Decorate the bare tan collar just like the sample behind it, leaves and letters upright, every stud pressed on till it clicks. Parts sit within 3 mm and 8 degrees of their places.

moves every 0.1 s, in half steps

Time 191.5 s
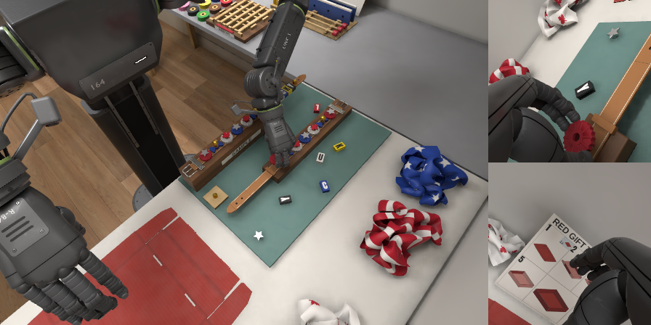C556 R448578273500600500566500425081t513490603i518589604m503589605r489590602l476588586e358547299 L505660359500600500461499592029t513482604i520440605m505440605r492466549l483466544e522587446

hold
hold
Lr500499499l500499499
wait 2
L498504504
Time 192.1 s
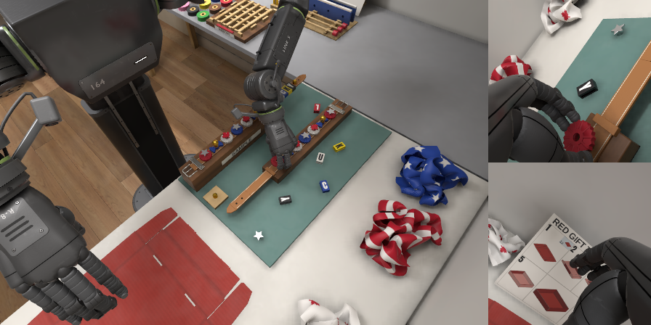C556 R448578273500600500566500425081t513490603i518589604m503589605r489590602l476588586e358547299 L506661359500600500458500591029t513482604i520440605m505440605r492464547l482465543e522588445

L499508506
L498514508
L499518506
L498520504
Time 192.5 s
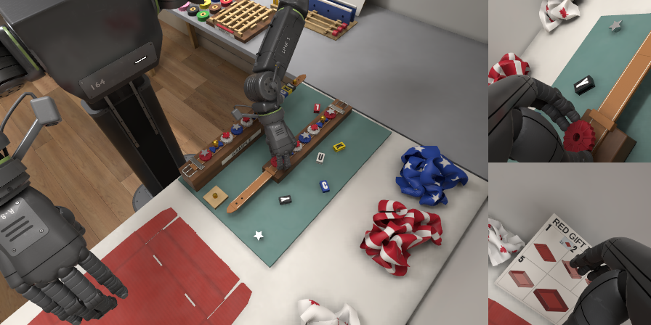C556 R448578273500600500566500425081t513490603i518589604m503589605r489590602l476588586e358547299 L506663360500600500458500591029t513482604i520440605m505440605r492464547l482465543e522589446

L499520502
hold
hold
hold
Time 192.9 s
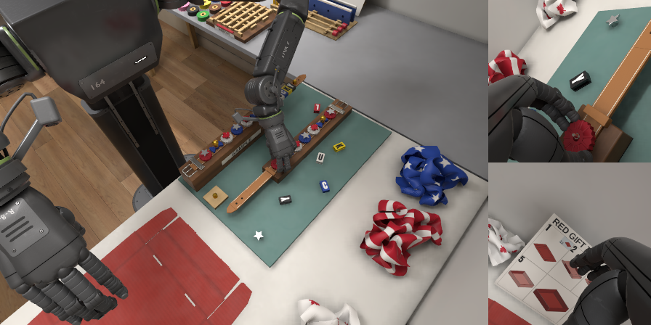C556 R448578273500600500566500425081t513490603i518589604m503589605r489590602l476588586e358547299 L506666360500600500458500591029t513482604i520440605m505440605r492464547l482465543e522590445

hold
Lt501494499i500503499m500503499
Lt500501500i500501500m500501500
Li500499500m500499500
Lt500502500i500498500m500498500
Lt500502500i500497500m500497500
Lt500503500i500497500m500497500
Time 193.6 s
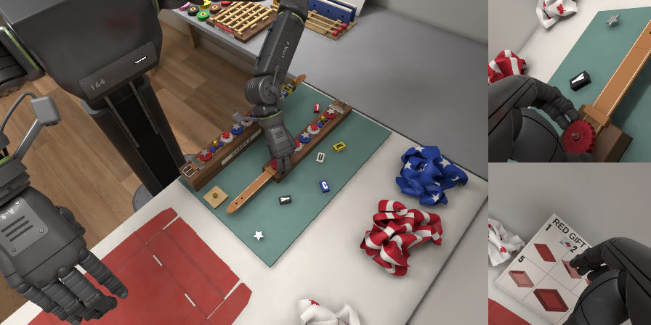C556 R448578273500600500566500425081t513490603i518589604m503589605r489590602l476588586e358547299 L506666360500600500458500591035t513485605i520437605m505437605r492464547l482465543e522590445

Lt500503500m500497500r500501501l500501501
Li500498500r500502503
Lm500498500r500501505l500502504
Lr500501504
L497488496
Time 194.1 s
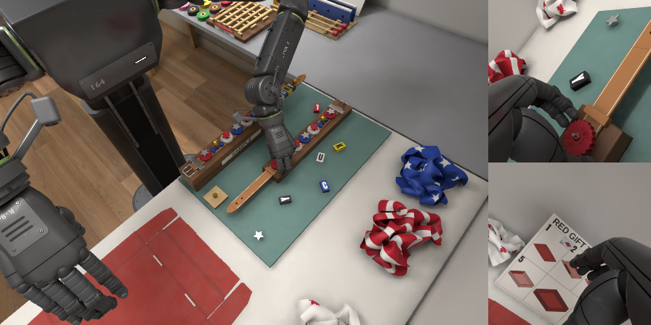C556 R448578273500600500566500425081t513490603i518589604m503589605r489590602l476588586e358547299 L506666360500600500458500591039t513487604i520435605m505435605r492466551l482467546e522590445

L494468490500496500500r500500502
L487452468500486500500l501500501e505478464
L479448441500474500500r500500502
L470458416500462500500l500500501
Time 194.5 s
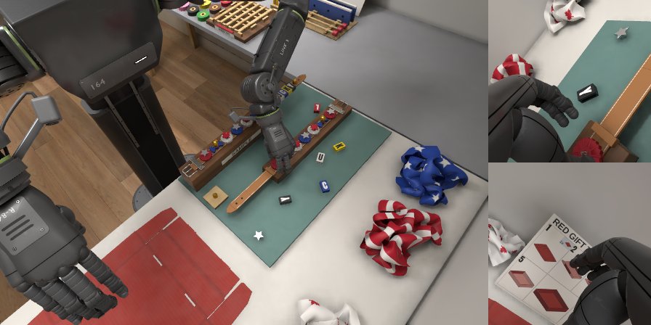C556 R448578273500600500566500425081t513490603i518589604m503589605r489590602l476588586e358547299 L505660355500600500452500588040t513487604i520435605m505434605r492466553l482467547e522588440

L464472402500456500500r500500502l500500501
L461484398500454500500l500500501
L459492397500452500500l500500502e463508356
L459496397498452499500e451482349
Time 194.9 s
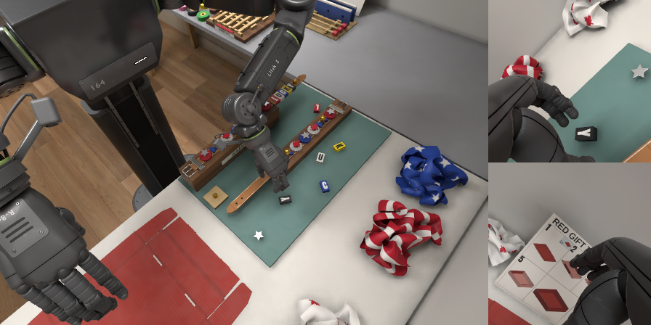C556 R448579272500600500566500425081t513490603i518589604m503589605r489590602l476588586e358547299 L499656338499600501431499572040t513487604i520435605m505434605r492466555l482467549e520590418

L459500397498452499500e436462346
L463504399499454497500e425460356
L466510403499456497500e413468366
L471516419499462497500e417480392
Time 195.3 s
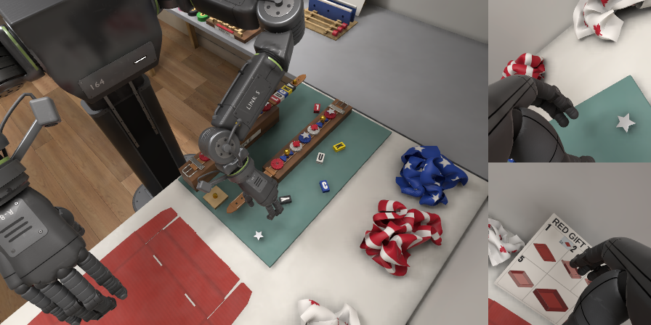C556 R448578272500600500566500425081t513490603i518589604m503589605r489590602l476588586e358546299 L493657320500600501414499551040t513487604i520435605m505434605r492466555l482467550e508584393

L479524441498472499500e432498423
L486524466498484499500e455508456
Le477508479
hold
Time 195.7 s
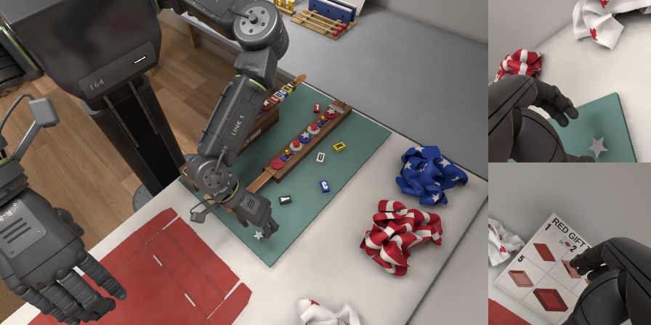C556 R448578272500600500566500425081t513490603i518589604m503589605r489590602l476588586e358546299 L490661312500600501408500539040t513487604i520435605m505434605r492466555l482467550e499584383

hold
hold
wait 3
L503500504
hold
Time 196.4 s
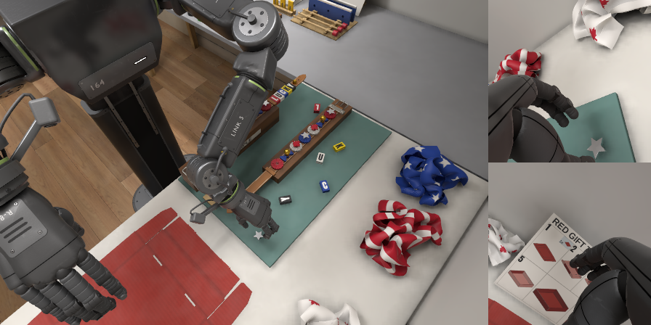C556 R448578272500600500566500425081t513490603i518589604m503589605r489590602l476588586e358547299 L490661312500600500408500539040t513487604i520435605m505434605r492466555l482467550e499584382

hold
hold
L501514503500498500500t500497500i500502500m500502500
L503532504t500495500i500505500m500505500
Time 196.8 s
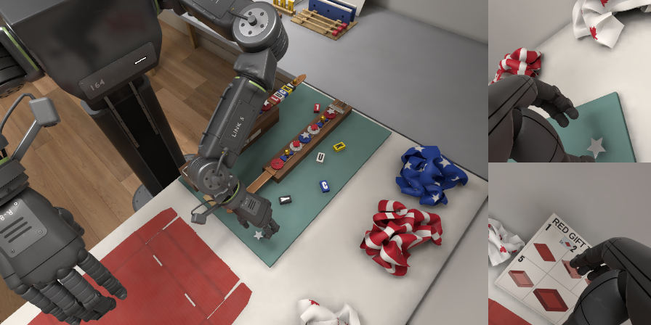C556 R448578272500600500566500425081t513490603i518589604m503589605r489590602l476588586e358547299 L491663312500600500408500539038t513486605i520436605m505435605r492466555l482467550e499584382

L503546504t500495500
L503550504t500495500i500504500m500505500
L503544504t500496499i499501500m500501500
L500534504t500499500i500501500m500501500
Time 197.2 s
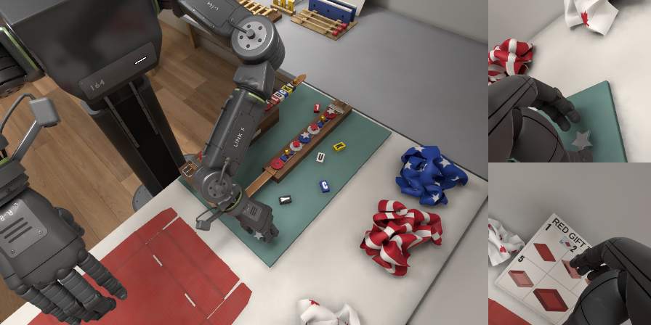C556 R448579272500600500566500425081t513490603i518589604m503589605r489590602l476588586e358547299 L491670312500600501408500538028t513481604i520440605m505440605r492466555l482467550e498590382

L500520504t500498500m500501500
Lt500494499i500503500m500504499r500500499l500500499
Lt500499500i500500501m500501500r499500500l501500500
Lt500501500
Li500499500r500500501l500500501
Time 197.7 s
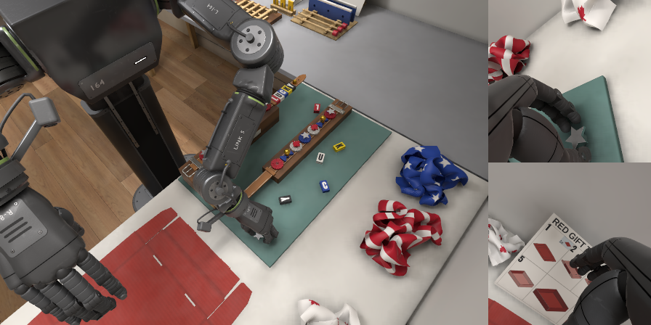C556 R448578272500600500566500425081t513490603i518589604m503589605r489590602l476588586e358547299 L491673312500600500408500538025t513479604i520441606m505441605r491466555l482467550e497592382

hold
Lt500496500i500507499m500504500
Li500505500
Li500505500m500505500
Lt500497500i500504500m500505500
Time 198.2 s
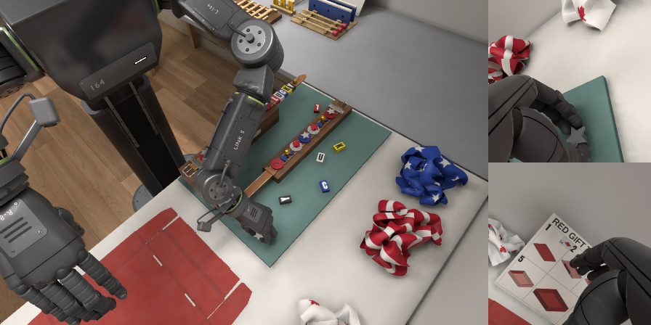C556 R448578272500600500566500425081t513490603i518589604m503589605r489590602l476588586e358547299 L491673312500600500408500538017t513476604i520446605m505445605r492466556l482467550e497592382

Lt500497500i500505500m500504500
Li500505500m500505500
Lt499497500i500505500m500505500
Lt499498500i500505500m500505500
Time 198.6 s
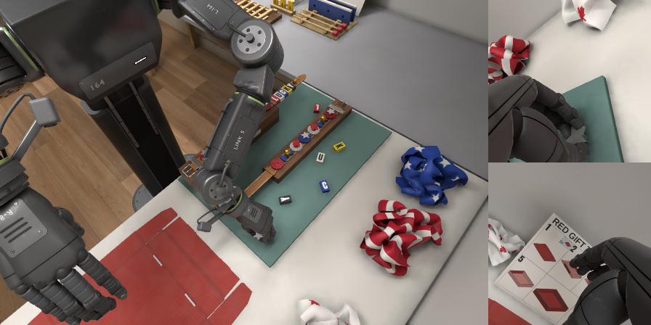C556 R448578272500600500566500425081t513490603i518589604m503589605r489590602l476588586e358547299 L491673312500600500408500538011t513474604i520451606m505450605r492466556l482467550e497592382

Lt500501500i500501500m500505500
Lt501496499i499502499m500501499r500500499
Lt501491497i499503498m500502498r500500497l501500498
hold
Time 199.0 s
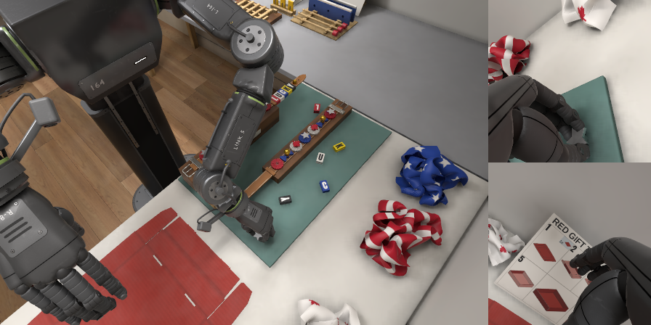C556 R448578272500600500566500425081t513490603i518589604m503589605r489590602l476588586e358547299 L491673312500600500408500538009t513474604i520452605m505452605r492466555l482467550e497592382

Lt500491498m500503499
Lt500493499i499504499r500500498l500500498
L501494503r500500498l500500498
L500476504r500500498
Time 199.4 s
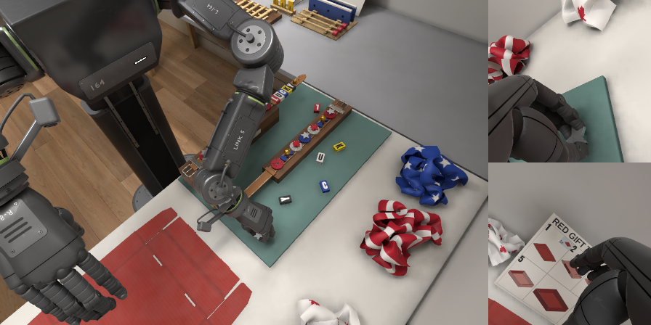C556 R448578272500600500566500425081t513490603i518589604m503589605r489590602l476588586e358547299 L491673312500600500408500538009t513473605i520452605m506451606r492466552l482467547e497592382

L502454508t501493498r500500498l500500498e512466507
L509432525500504500500e530448520
L516420547500510500500e548432541
Re505504498 L525426577500518500500e563424565
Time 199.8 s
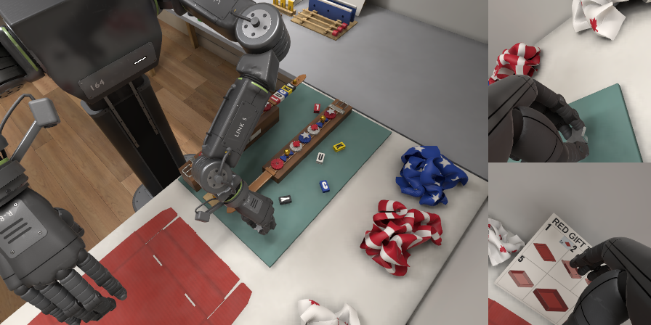C556 R448579272500600500566500425081t513490603i518589604m503589605r489590602l476588586e358547299 L492663315500600500409500540008t513473605i520452605m506452606r492466550l482467545e502584385

L533442599500524500500r499499499l500499499e571430588
L538466615502528501500e571448601
L541484624502530501500e567464613
L540494625502530501500e561474620
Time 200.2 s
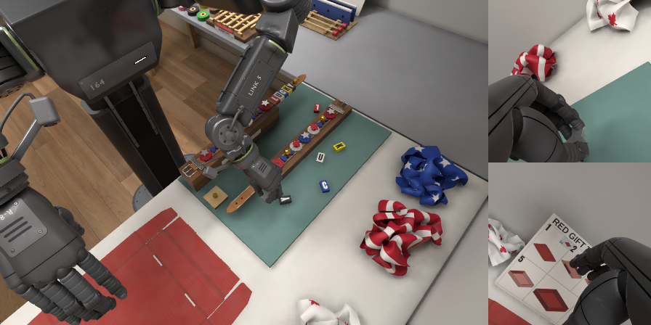C556 R448578272500600500566500425081t513490603i518589604m503589605r489590602l476588586e358547299 L498656332501600500416501554008t513473604i520452605m506452606r491465549l482466544e513574401

L538502624502530501500e556496634
L537508619502530501500e549522646
L535516609502528501500e537540644
L527522582502520501500e524546617
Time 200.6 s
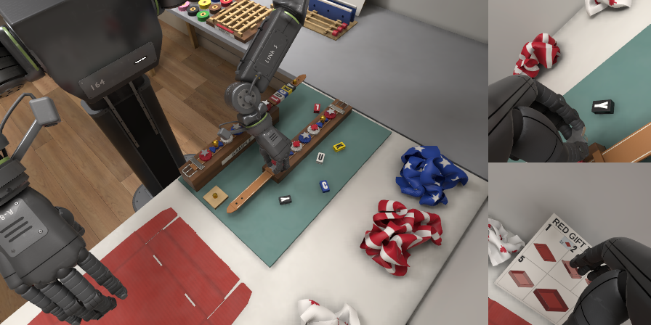C556 R448578273500600500566500425081t513490603i518589604m503589605r489590602l476588586e358547299 L504657352500600500427500568008t513473604i520452605m506452606r491465549l482466544e522575425

L518526555500512500500
L508520527500506500500
L502512513
L498504504
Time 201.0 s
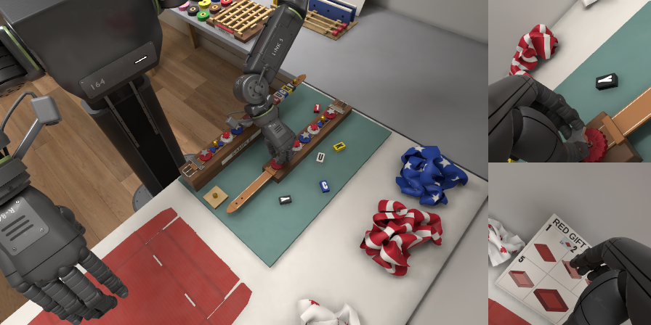C556 R448578273500600500566500425081t513490603i518589604m503589605r489590602l476588586e358547299 L506660359500600500431500572008t513473604i520452605m506452606r491465549l482466544e523580435

hold
Lm499504498r500499499
L499498502
L499500502
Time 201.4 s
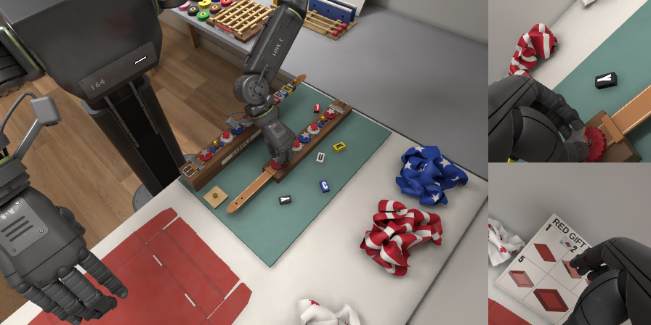C556 R448578273500600500566500425081t513490603i518589604m503589605r489590602l476588586e358547299 L506661359500600500431500572008t513473604i520452605m505452605r491465549l482466544e523580435

L500504500
L500508500
L500510500
L499508502
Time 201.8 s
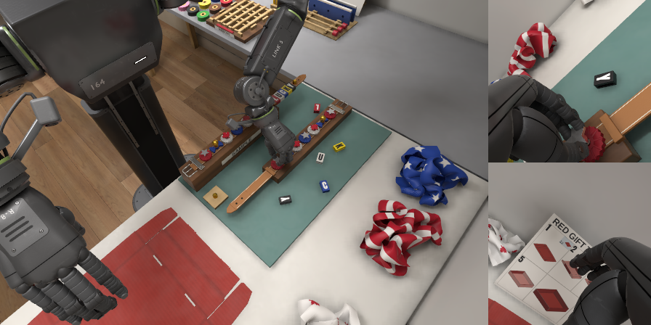C556 R448578273500600500566500425081t513490603i518589604m503589605r489590602l476588586e358547299 L507662359500600500431500572008t513473604i520452605m505452605r491465548l482466544e523581435

hold
hold
hold
L499490502
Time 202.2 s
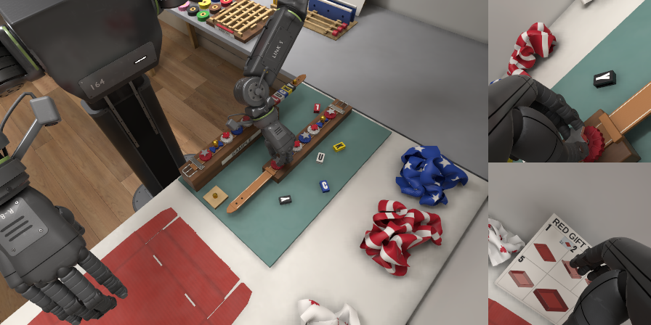C556 R448578273500600500566500425081t513490603i518589604m503589605r489590602l476588586e358547299 L507662359500600500431500572008t513473604i520452605m505452605r491465548l482466544e523581435

L499478502
L499482502
L497494501
L497504501
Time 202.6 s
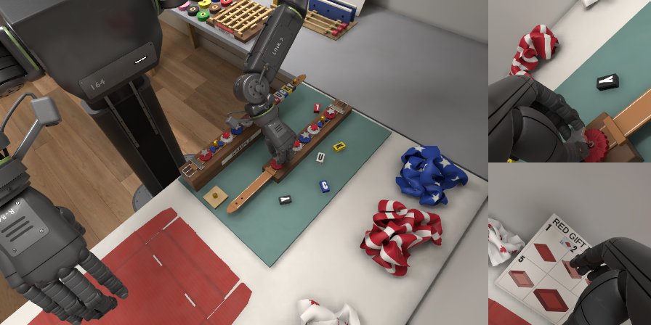C556 R448578273500600500566500425081t513490603i518589604m503589605r489590602l476588586e358547299 L507660359500600500431500572008t513473604i520452605m505452605r491465548l482466544e523580435

hold
hold
hold
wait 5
L497502501
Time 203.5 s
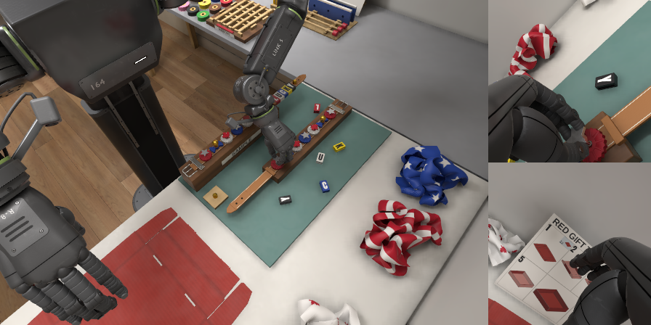C556 R448578273500600500566500425081t513490603i518589604m503589605r489590602l476588586e358547299 L506661359500600500431500572008t513473604i520452605m505452605r491465548l482466544e523581435

L497506501
L497510501
L497510501
hold
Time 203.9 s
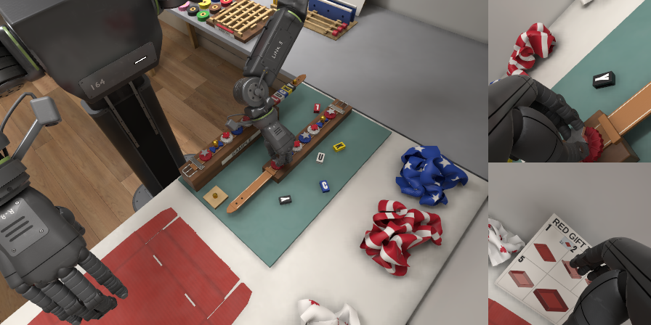C556 R448578273500600500566500425081t513490603i518589604m503589605r489590602l476588586e358547299 L506662359500600500431500572008t513473604i520452605m505452605r491465548l482466544e523582434

L499504502
hold
hold
Lt499493498
hold
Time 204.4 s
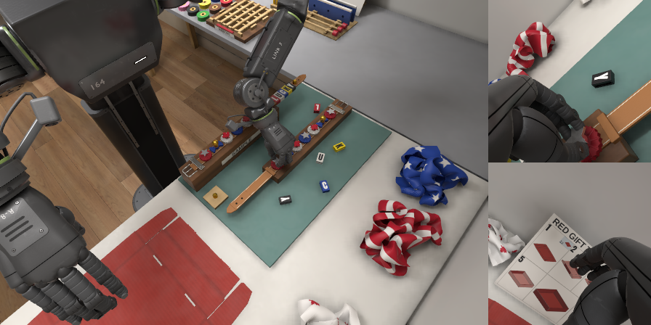C556 R448578273500600500566500425081t513490603i518589604m503589605r489590602l476588586e358547299 L506663359500600500431500572008t513473604i520452605m505452605r491465548l482466544e523582434

L499500502t500489496i499505498m500505498
L499504502t501485495i499507498m500507497l500499499
L499506502t501484495r500499499
L499508502t501485495
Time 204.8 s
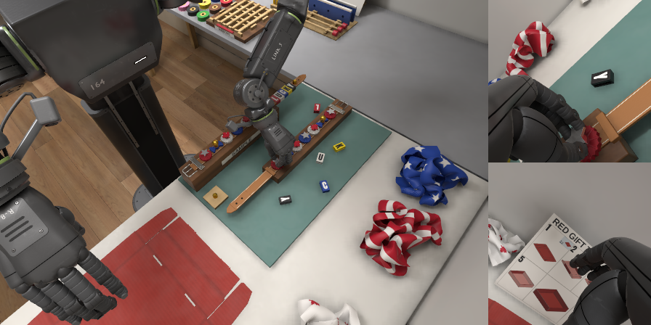C556 R448578273500600500566500425081t513490603i518589604m503589605r489590602l476588586e358547299 L506663359500600500431500572007t512472604i520452605m505452605r491464548l482465544e523582434

L499508502
hold
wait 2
L499502502t501489497i499505498m500505498r500500499l500500499
L499498502t501492498i499503499m500503499
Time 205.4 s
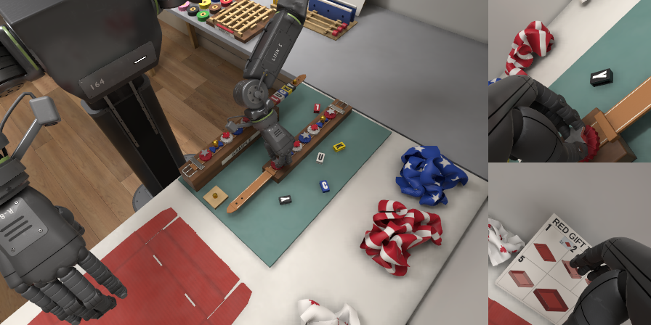C556 R448578273500600500566500425081t513490603i518589604m503589605r489590602l476588586e358547299 L506664359500600500431500572007t512473604i520453605m505452605r491464548l481465543e523583434

L499496502t501493498e500492496
L499494502t501495498i499502499m500502499r500501501l501500501
L499490502t501495499i500502499r500501502l501501502
L499490502t500496499i500501499m500501499r500501503l501501503
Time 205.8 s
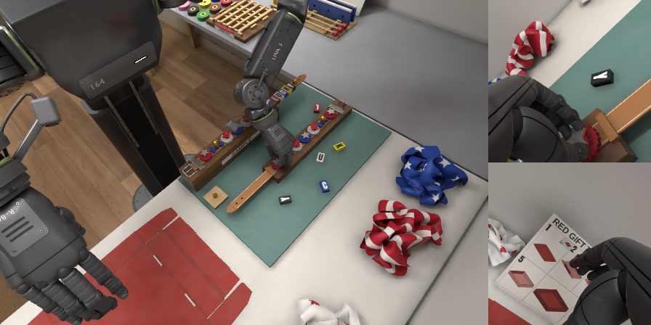C556 R448579272500600500566500425081t513490603i518589604m503589605r489590602l476588586e358547299 L506663359500600500431500572009t512474604i520452605m505452605r492465548l482465543e523582434

L499490502i500501500r500501503
Lt500496499m500501500r500501503l500501502
Ll500501502
Lt500498500r500500502
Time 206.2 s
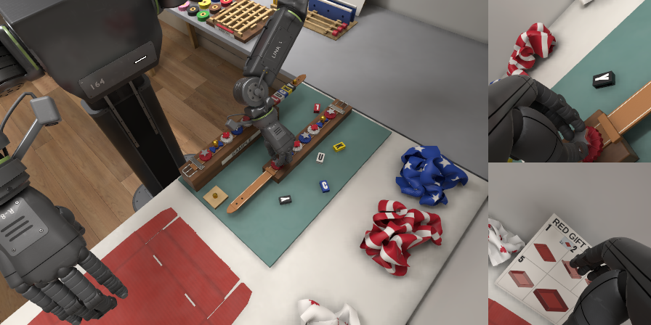C556 R448578273500600500566500425081t513490603i518589604m503589605r489590602l476588586e358546299 L506662359500600500431500572008t512473604i520452606m505452605r492466551l482467546e523581434

Ll500500502
hold
L502490505500502500500l501500500
L505472512500506500500t500500499i500499500m500499500r500500499l500500499e502494530
L514460525500516500500t500501500e501492562
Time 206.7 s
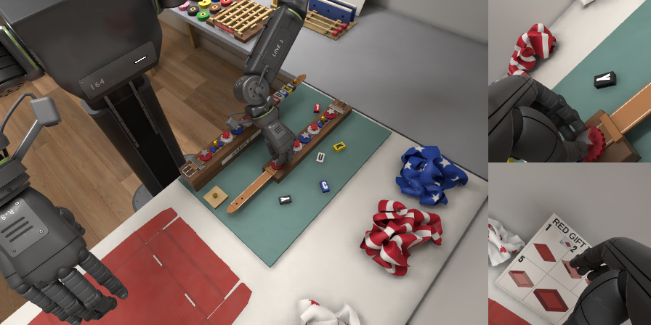C556 R448579272500600500566500425081t513490603i518589604m503589605r489590602l476588586e358547299 L507660360500600500431500573006t512472604i520453606m505452605r492466552l482467548e523581436

L525460543500528500500t500507500i500491500m500492500r500500501l500500501e498494594
L537472558500536500500t500508501i500490500m500491500e490500617
L544484566500542500500t500505500e482504619
L547494570500544500500t500502500i500496500r500500502l500500501e475506620
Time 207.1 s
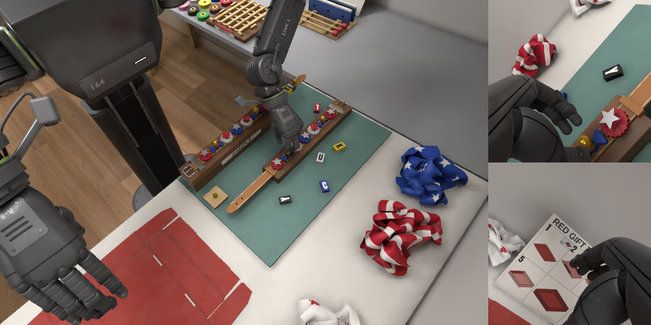C556 R448578273500600500566500425081t513490603i518589604m503589605r489590602l476588586e358547299 L512655368500600500446500584022t512478605i520443606m505444605r492466553l482467548e521580454

L546498572500546500500l500500501e469506610
L546500572500546500500e466506598
L544500571500546500500l501500501e465506583
L547498570500544500500
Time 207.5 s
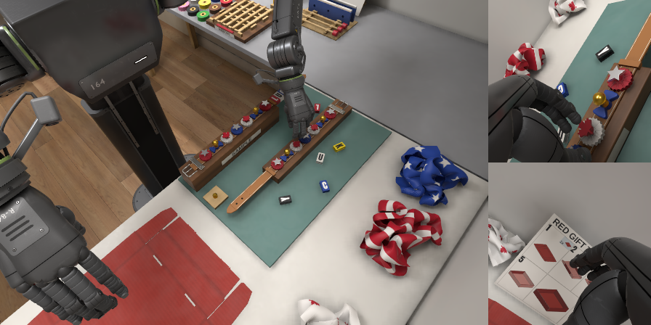C556 R448578273500600500566500425081t513490603i518589604m503589605r489590602l476588586e358547299 L520655380500600501471499596024t512479604i520442606m505442606r492466555l482467549e515581471

L547498570500544500500r500501501
L547498570500546500500
L545498569500546500500
L544498566498546499500
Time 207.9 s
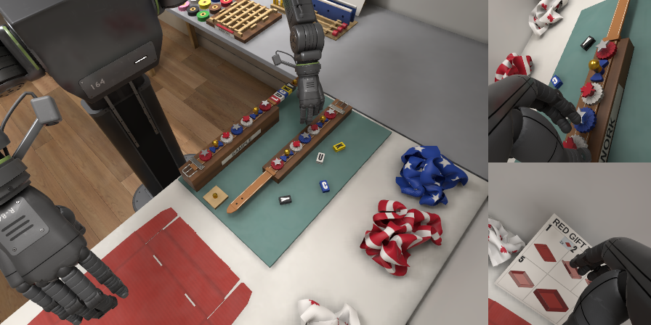C556 R448578273500600500566500425081t513490603i518589604m503589605r489590602l476588586e358547299 L528655392500600501496499600024t512479604i520442606m505442606r492467556l482467550e510582481

L543498568498546499500
L543498568500546500500
L545498569500546500500
L542504565500546500500
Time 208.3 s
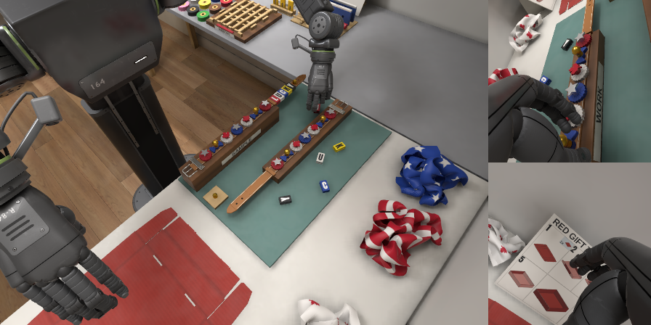C556 R448578273500600500566500425081t513490603i518589604m503589605r489590602l476588586e358547299 L535655404500600500523500597024t512479604i520442606m505442606r492467556l482467550e507583484

L541516564500544500500
L533528554500536500500
L522536536500524500500
L511534522501514498500
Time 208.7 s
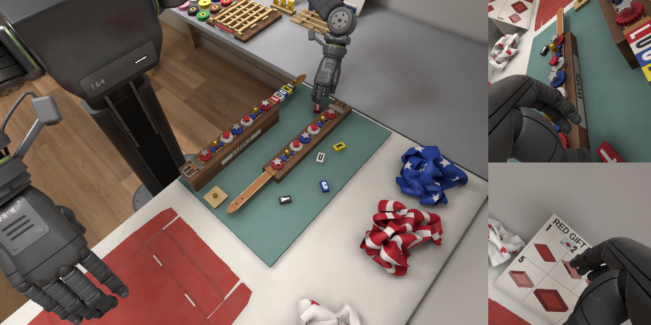C556 R448578273500600500566500425081t513490603i518589604m503589605r489590602l476588586e358547299 L542659414500600499543501590024t512479604i520442606m505442606r492467556l482467550e509583482

hold
L498508504
hold
hold
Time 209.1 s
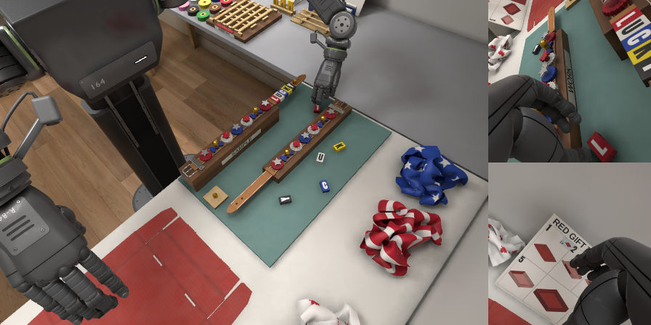C556 R448578273500600500566500425081t513490603i518589604m503589605r489590602l476588586e358547299 L542662415500600500546500589024t512479604i520442606m505442606r492467556l482467550e510583481

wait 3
L498498499
hold
hold
L497514501t500505500i500495500m500495500
L497532501t500508500i500492500m500492500
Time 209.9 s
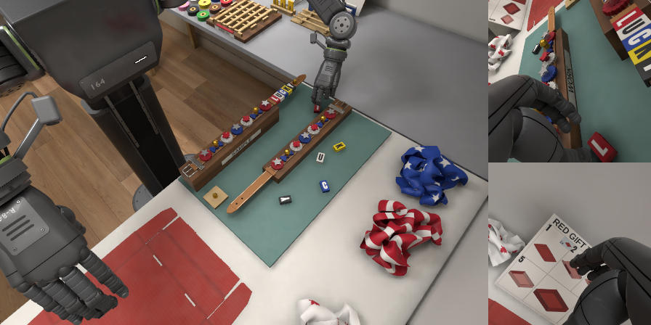C556 R448578273500600500566500425081t513490603i518589604m503589605r489590602l476588586e358547299 L542662414500600500546500589025t512479604i520441606m505442606r492467556l482467550e510583480

L497548501
L497552501
L497544501
L497532501
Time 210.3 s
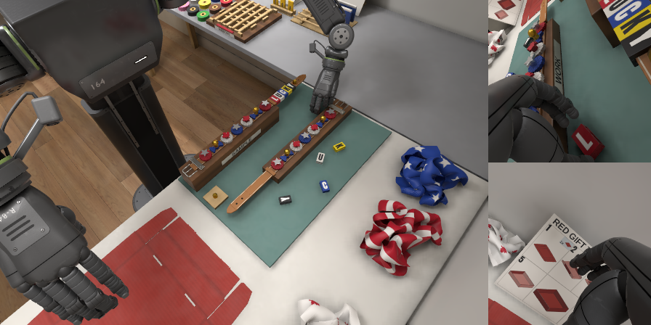C556 R448578273500600500566500425081t513490603i518589604m503589605r489590602l476588586e358547299 L542671414500600500546500589039t512486604i520434606m505435606r492467556l482467550e512584476

L497518501
hold
hold
hold
Lt500494500i500506500m500505500
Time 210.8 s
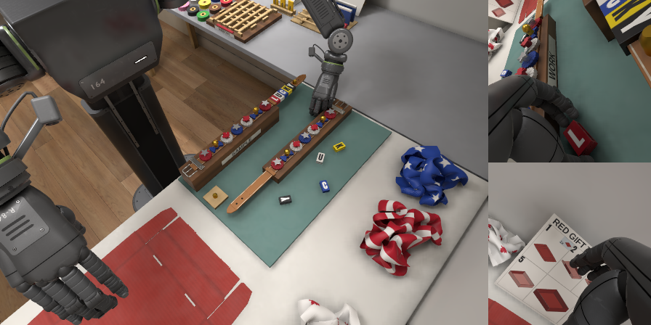C556 R448578273500600500566500425081t513490603i518589604m503589605r489590602l476588586e358547299 L542673414500600500546500589039t512486604i520434606m505435605r492467556l482467550e513585475

hold
Li500506500m500505500
Lt500496500i500506500m500506500
Lt500501500i499502500m500505500
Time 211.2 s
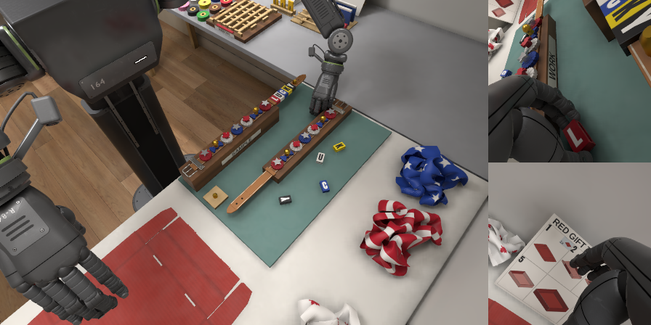C556 R448578273500600500566500425081t513490603i518589604m503589605r489590602l476588586e358547299 L542673414500600500546500589030t512482604i520438606m505440605r492467556l482467550e513585475

Lm500506500
Lt501495499i499504499m500501499
Lt501489498i500505499m500501499r500500498l500500499
Lt501484497i500507498m500503498l500500498
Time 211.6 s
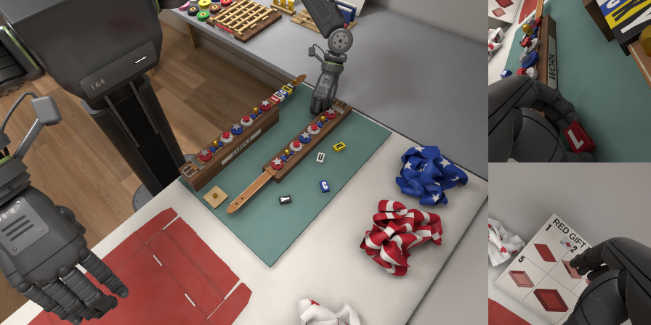C556 R448578273500600500566500425081t513490603i518589604m503589605r489590602l476588586e358547299 L542673415500600500546500589028t512482604i520441606m505442605r492467555l482467550e513585475

Lt501486497m500505498r500500497
Li499508498m500506498l501500498
Lr500500498l501500498
Lr500500498
hold
